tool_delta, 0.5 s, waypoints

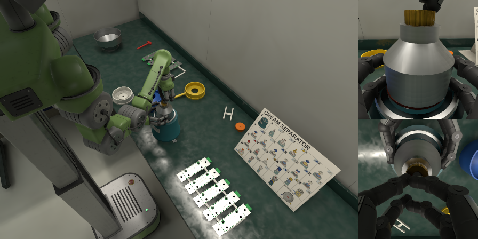R -87 872 874, 1 100 0, -54 0 84, 0, tips 18 -16 147, 18 -4 138, -18 -10 136, -18 -18 152. L -113 962 857, 89 10 44, 44 0 -90, 86, tips 17 52 146, 18 -50 146, -18 -51 146, -18 51 146. Base. Camera 1919, -2 77 64, 100 2 0

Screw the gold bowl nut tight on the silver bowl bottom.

R504498511500501500500t500520491i500490496m500491497r500541478 L502501503500500500484t501476498i500536495m500537495r500463495 B500500500
